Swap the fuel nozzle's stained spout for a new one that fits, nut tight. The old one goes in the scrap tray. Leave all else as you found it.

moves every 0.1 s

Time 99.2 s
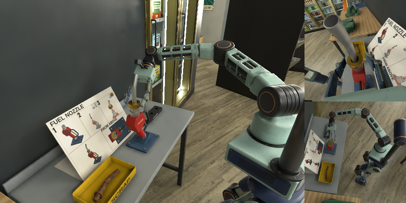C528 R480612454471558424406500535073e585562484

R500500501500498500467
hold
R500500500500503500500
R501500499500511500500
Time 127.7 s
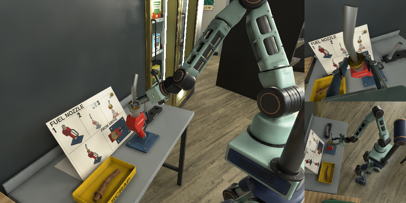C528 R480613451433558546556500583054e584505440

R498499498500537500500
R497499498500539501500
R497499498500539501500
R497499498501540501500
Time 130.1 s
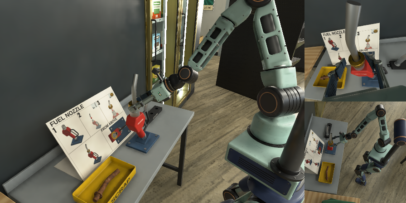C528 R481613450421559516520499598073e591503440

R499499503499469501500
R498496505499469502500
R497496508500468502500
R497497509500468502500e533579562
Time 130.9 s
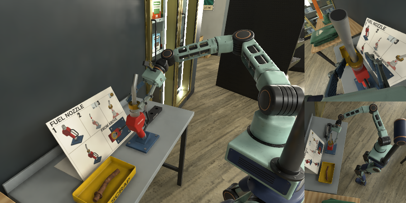C528 R481613454448559438423499564073e605550484

R497500501499465500500e440536503
R498502501499475500500
R498501499499486500500
R498500498500495499500
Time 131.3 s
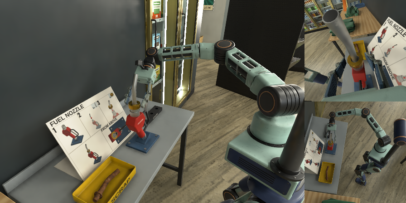C528 R480613454471558424406500535073e586562484

hold
R499500501500500500500
hold
hold
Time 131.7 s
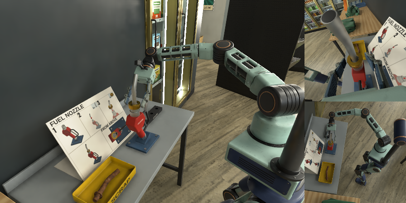C528 R480613454472558424406500535073e584562483

R500500499500499500467
hold
R500500500500504500500
R500500500500511500500
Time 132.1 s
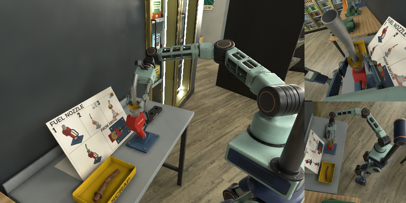C528 R481613454469558425407500538054e585561484

R500499500500523500500
R500499499500533500500e559471501
R501499498500538501500
R500499498500540501500
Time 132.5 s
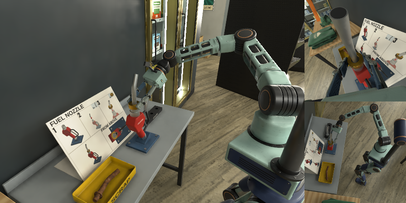C528 R481613453436558449438500578054e607549484

R500499497500540500500
R500499496500539499500
R499500495500538499500
R499500495499538499500
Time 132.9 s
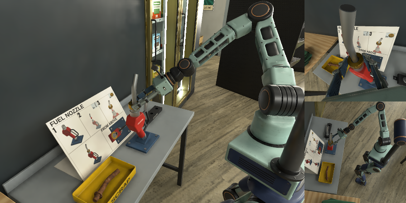C528 R481613452419558496495500600054e609522467

R499501495500537499500
R498501496500535499500
R498500497500533500500
R498500497500533500500
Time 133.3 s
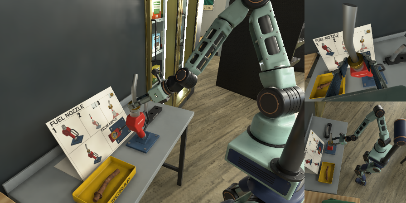C528 R481613451429558540549500587054e588505441

R497499498500535500500
R497499498500537500500
R497499499500538501500
R496499499500538501500
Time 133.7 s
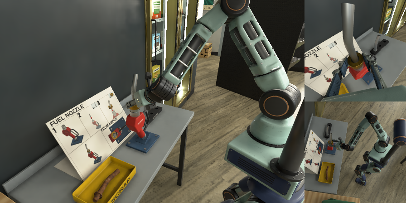C528 R480613450462559572589500546054e566510432

R496499499500540501500
R496499499501540501500
R496499499501538500500e454543489
R496499499501537500500
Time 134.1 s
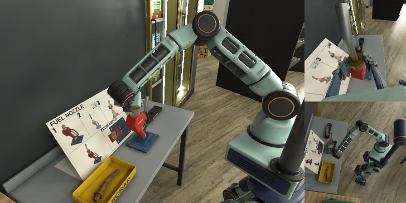C528 R479613450512559580599500486054e544528427

R497499499501531500500e467536481
R497500499501520500500e479522479
R498499498501508500519
R499499498500495500500
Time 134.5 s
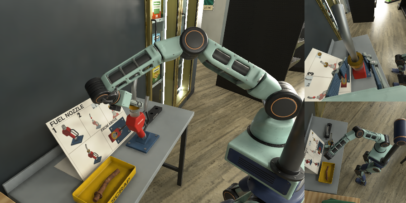C528 R478613449532559575592500461061e534539420

R500500500500482500500
R502500502500469501500
R503500501500460501500
R504499501500454500500
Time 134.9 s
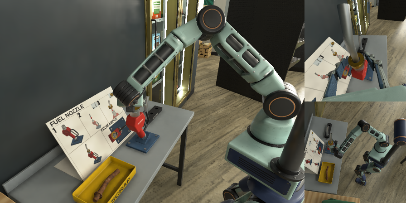C528 R478613450491558581600501510073e546523423

R504500501500453500500
R504501501500453500500
R504502500499454499500
R504502500499461498500
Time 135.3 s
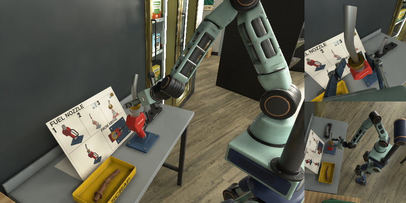C528 R480612451442557557570500571073e571505426

R503502500499467499500
R501501500499469500500
R500501501499470500500
R500501502499469500500e537511547
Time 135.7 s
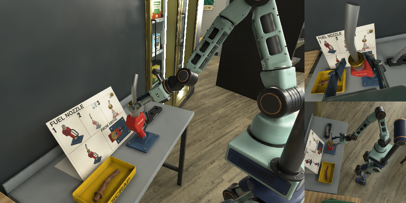C528 R481613450423559525530499595073e586502433

R499500502499469500500
R499499503499470501500
R498497504499470502500
R497496507500471502500
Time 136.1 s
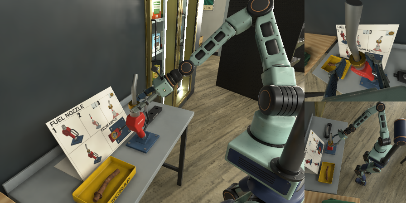C528 R482614451421560489486500599073e605516461

R497496508500471502500e537578564
R496498507499467501500e517579551
R497499505499461501500e489568536
R497500504499457501500e461550521
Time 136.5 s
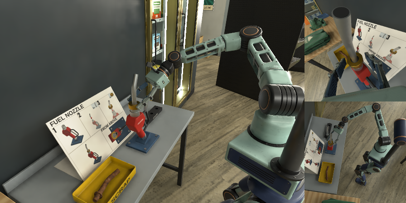C528 R481613454437559449437500577073e612546483

R496500501499457501500e441538510
R496500500499462500500e436533502
R497501500499472500500e446525497
R498501500500483499467
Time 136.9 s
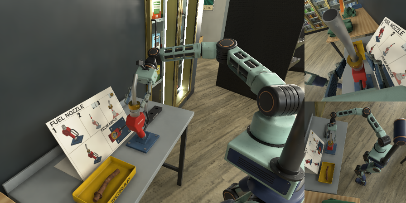C528 R480613454469558424407500538073e588560484

R499500499501492499500
R499500499500498500500
R500500499500505500500
R499500499500515500500
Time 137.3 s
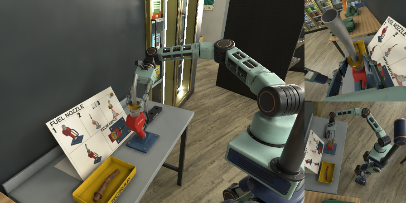C528 R481613454469558425408500539054e585561484

R500499499500526500500e550479505
R500499499500535501500
R500499498500538501500
R500499497500539500500
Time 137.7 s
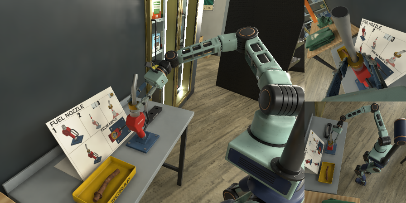C528 R481613453434558452441500581054e608547483

R499499496500538500500
R499499496500538500500
R499500495499536499500
R499500496500530499500
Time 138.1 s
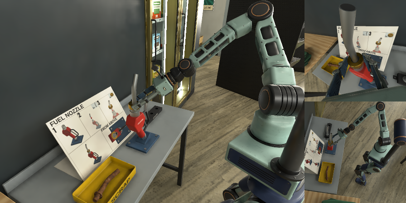C528 R481613452419558496495500600054e609522467

R499500497500522499500e470463459
R499500498500513500500
hold
hold
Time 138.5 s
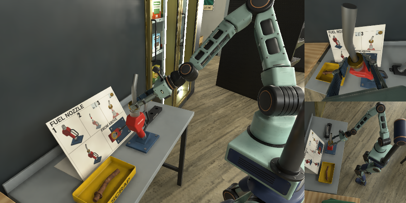C528 R481613452419558510512500599054e600511455

R499500498500504500500
R499500498500510500500
R499501498500513500500
R499501498500515500500e475486471
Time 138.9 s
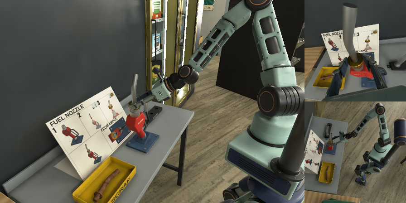C528 R481613451422558522528500596054e595508449

R499501498500517500500
R499500498500518500500
R499500498500517500500
R499500498500516500500
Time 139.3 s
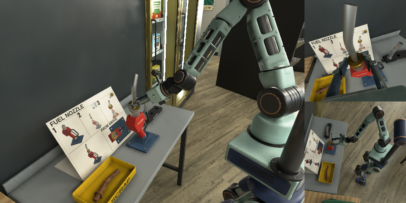C528 R481613451431558543553500585054e584504437

R499500499500517500500
R499500499500517500500
R499500499500518500500
R499500499500517500500
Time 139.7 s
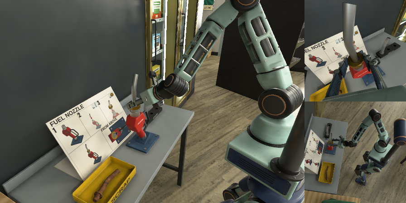C528 R480613450444558559572500569053e574506433

R498500499500518500500
R498500499500518501500
R499500499500519501500
R499500498500519500500
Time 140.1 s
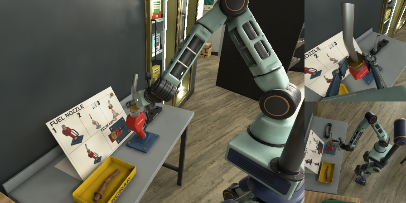C528 R480613450460558571587500549055e565511432

R500500500500494500500
hold
hold
hold
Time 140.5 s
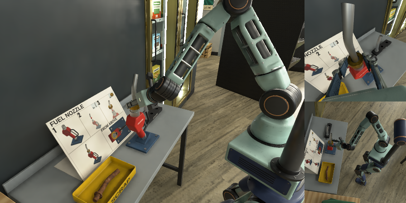C528 R480613450453558567582500557054e567509432

hold
R499500501500503500500
R499500500500505499500
R499500500500507500500
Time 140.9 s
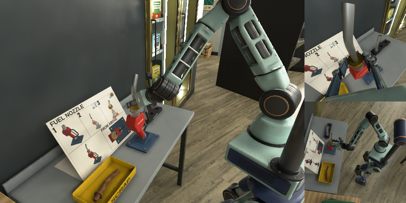C528 R480613450456558568584500555055e566510432

R499500500501507500500
R499500500501506500500
hold
hold
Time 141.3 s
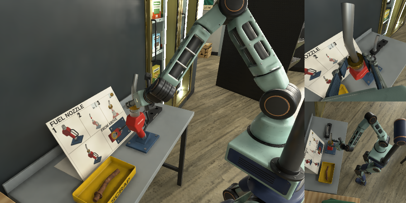C528 R480613450459558570586500551055e564511431

R500500499500502500518
hold
hold
hold
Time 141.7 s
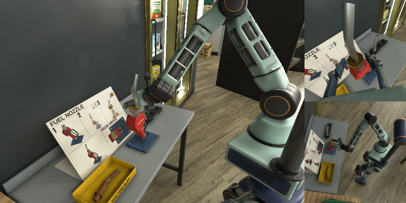C528 R480613450460558571587500550073e564511431

R501499500500500500504
R503496496
R506492490500500500508
R510487482
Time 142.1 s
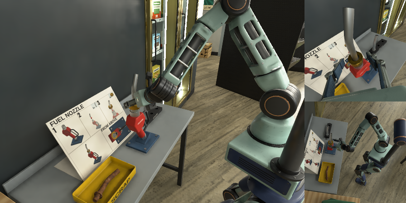C528 R482610447459558571587500550085e565510430

R514483475500500500510
R519483468e512487484
R521485464500501499507e510489483
R520488465e509491483
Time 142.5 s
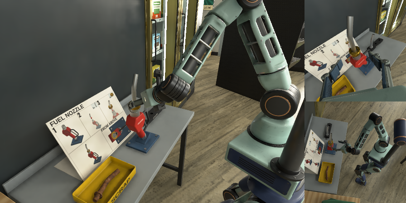C528 R490603433460558571587500550098e570504422

R517490470500500500500e507493485
R513492478
R508495487
R503499494
